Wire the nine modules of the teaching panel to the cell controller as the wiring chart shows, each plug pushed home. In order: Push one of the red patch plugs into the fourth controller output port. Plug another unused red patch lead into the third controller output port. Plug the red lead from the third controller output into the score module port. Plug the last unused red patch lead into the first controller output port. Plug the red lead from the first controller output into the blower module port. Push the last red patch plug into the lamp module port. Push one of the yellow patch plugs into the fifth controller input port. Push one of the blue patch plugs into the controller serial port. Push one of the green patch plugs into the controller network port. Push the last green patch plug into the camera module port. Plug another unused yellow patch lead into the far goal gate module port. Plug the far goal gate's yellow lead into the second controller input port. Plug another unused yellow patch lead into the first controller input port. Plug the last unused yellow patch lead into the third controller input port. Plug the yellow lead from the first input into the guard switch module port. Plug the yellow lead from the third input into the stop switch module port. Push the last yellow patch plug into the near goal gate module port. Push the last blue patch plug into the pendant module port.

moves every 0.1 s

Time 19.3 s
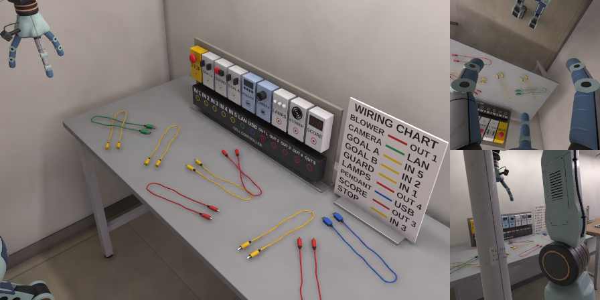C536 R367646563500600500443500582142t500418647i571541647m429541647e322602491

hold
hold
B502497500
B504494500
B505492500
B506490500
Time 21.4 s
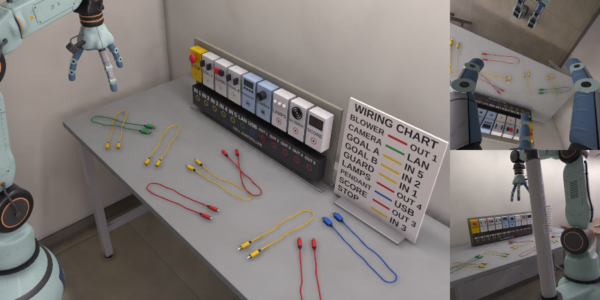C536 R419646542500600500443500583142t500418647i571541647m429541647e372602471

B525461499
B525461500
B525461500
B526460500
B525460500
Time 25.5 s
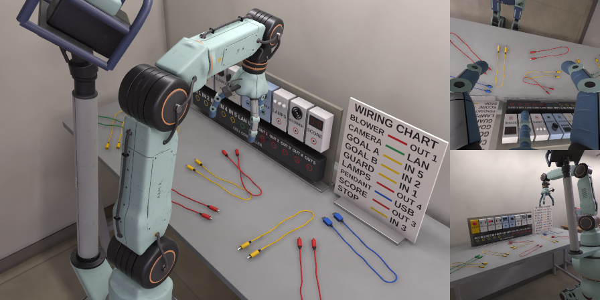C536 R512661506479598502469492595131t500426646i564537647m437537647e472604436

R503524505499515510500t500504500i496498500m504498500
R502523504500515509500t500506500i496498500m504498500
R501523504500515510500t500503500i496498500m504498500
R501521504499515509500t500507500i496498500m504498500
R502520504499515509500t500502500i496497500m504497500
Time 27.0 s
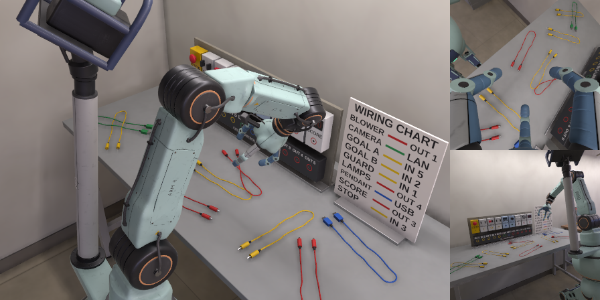C536 R518692512444577531556507583089t500449647i546526647m453527647e488609446

R507515501498515508500i495498500m504497500
R508514500498515508500t500504500i495498500m505498500
R508513499498515509500t500505500i496497500m505498500
R508514498497516509500t500505500i496497500m505498500
R509514498497516509500t500505500i496497500m504497500
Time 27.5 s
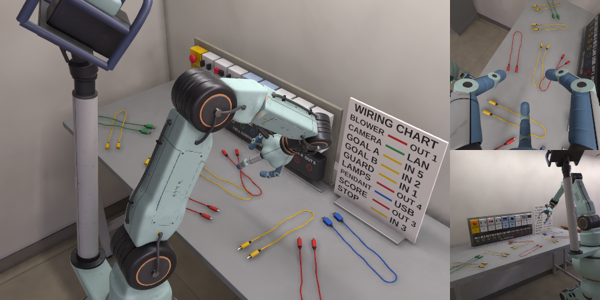C536 R522700512443569545575522562075t500456647i540523647m460524647e493612447

R509513498497515508500t500505500i496498500m504497500
R510513498498515508500t500505500i496498500m504497500
R510513497498515509500t500505500i496498500m504498500
R511513496497515509500t500505500i491495500m509495500
R511513496497515509500t500505500i496498500m504498500
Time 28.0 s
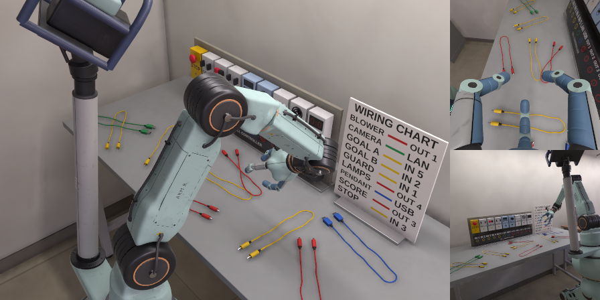C536 R527707511447562557584538538061t500464647i534520647m466520647e499614447

R511513496497516509500t500505500i496498500m504498500
R511513496497515509500t500505500i496498500m504498500
R511513495498515509500t500505500
R511513494498515509500t500505500i496497500m504497500
R511513493497515509500t500505500i496497500m504497500
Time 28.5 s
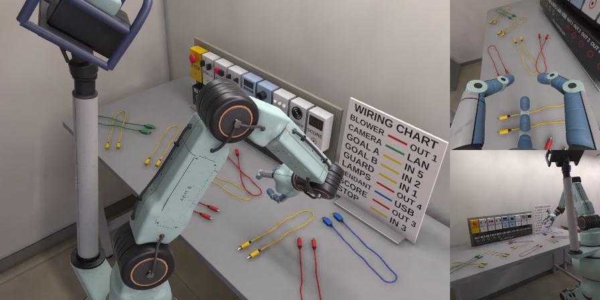C536 R534714509454556569583555511046t500471647i528516647m472516647e504617446

R511514492497515509500t500505500i496497500m504497500
R511514491497515509500t500504500i496498500m505498500
R511514491497515509500i495498500m505498500
R512513491497515509500i497499500m503499500
R511514490498515509500t500507498i491495497m508495497
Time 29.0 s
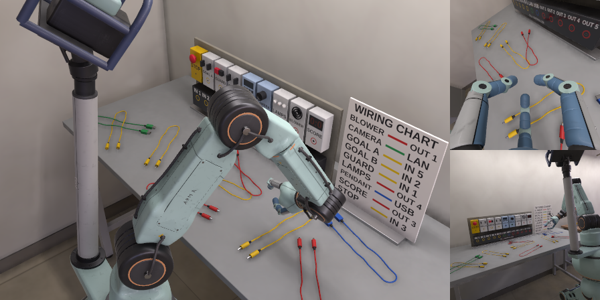C536 R540721504466553578571568485033t500477647i522513647m478513647e509620444

R511514489498515509500t500501500i498499500m502499500
R511514488497516509500t500499500
R510514488497515510500
R511514487498515509500
R511514487498515509500
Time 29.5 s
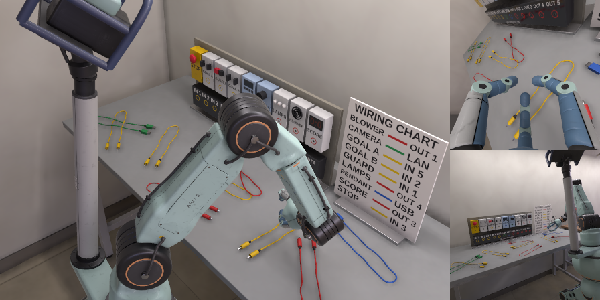C536 R547729498480551583550579464029t500477646i520512646m481511646e514623442

R509514486498515510500
R508514485498515510500
R508514484498515509500
R508514485497515509500
R508514484498515510500
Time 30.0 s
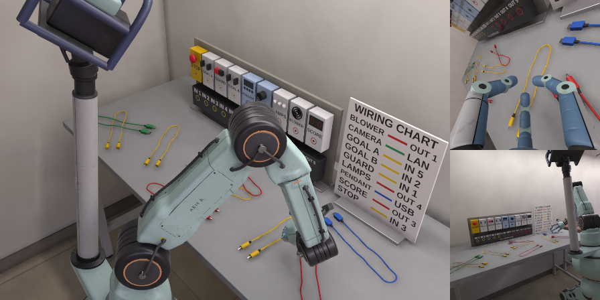C536 R552737490494552585523584450030t500477646i520512647m481511647e518626438

R507515484498514510500
R505513485498512508500
R503510488499511506500
R502508491499508505500
R502506493499505504500
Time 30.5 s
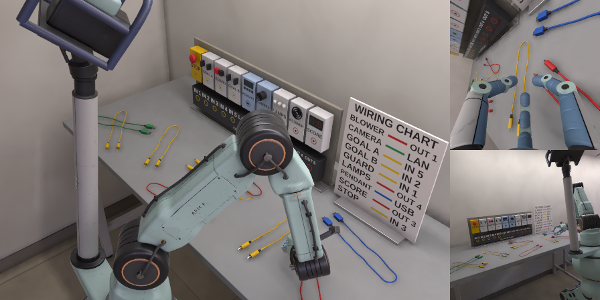C536 R555743483505554584499584446030t500477646i520512647m481511647e522628435

R501503496499503502500
hold
hold
hold
R501502502
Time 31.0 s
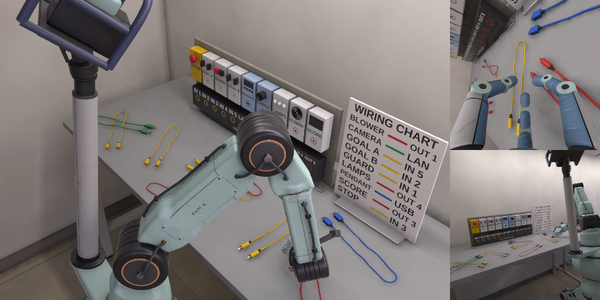C536 R555744481506555584496584446030t500477646i520512647m481511647e522628435

R502504503
R502506505499500500500
R501507506
R501508507498500500500
R501509507498501501500t500501500i499499500m501499500
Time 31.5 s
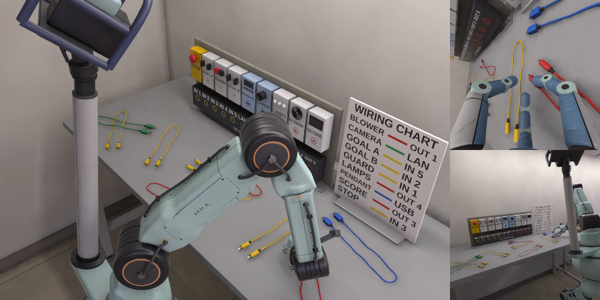C536 R556747484506556583496583444030t500477646i520512647m481511647e524630437

R501510508498501501500i500499500m500499500
R502510507i499499500m501499500
R502509504t500504499i495497498m505497498
R501508502t500499500i499500500m501500500
R500506501t500504499i495498498m505497498
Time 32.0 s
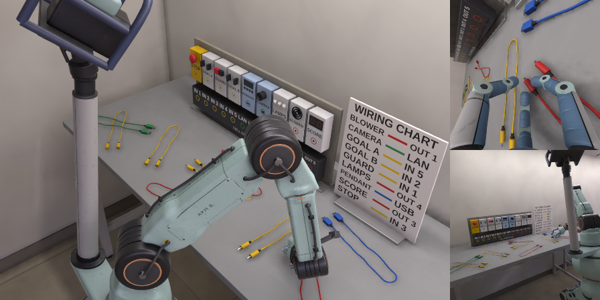C536 R557753487506558582495582443023t500479646i517509646m483509646e526634439

R500504500t500500501i501501501m498501501
R500503500
hold
R500500500t500499500
hold
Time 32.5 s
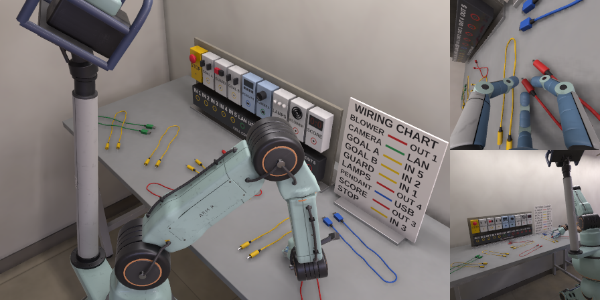C536 R557754487506558582495582443025t500479647i517510646m482510646e527635439

Rt500501500i499500500m501500500
R500501501500499499500t500505498i495497498m505497498
R499501502t500504500i497498500m504498500
R499502502t500507497i491495496m509495496
R499502500t500501501i500500501m501500501
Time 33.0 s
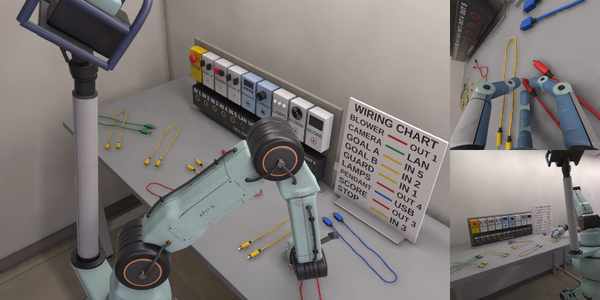C536 R557754488506558582496582443016t500484646i514508646m486508646e528635439

Rt500507497i491494495m509495495
Rt500513493i482490489m517490489
Rm518490489
Rt500514492i477489484m523489484
Rt500512493i475490482m526490482
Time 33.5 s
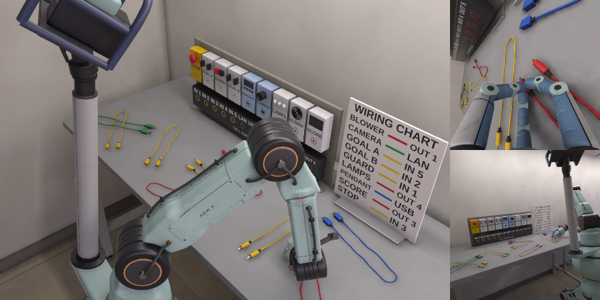C536 R557755488506558582496582443002t500494641i510502643m489502643e528635439

Rm525490482
Rt500509495i476491483m524491483
Rt500507495i477492484m523492484
Rt500506496i478493485m522493485
Rt500505497i479494487m521494487
R500498500
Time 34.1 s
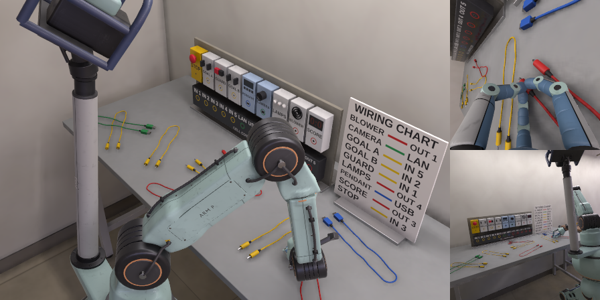C536 R557754488506558582496582443001t500495640i510501643m489502643e528635439

R500496500
R500493500
R500491500t500504497i480495487
R500489500t500504498m520495488
R500488500
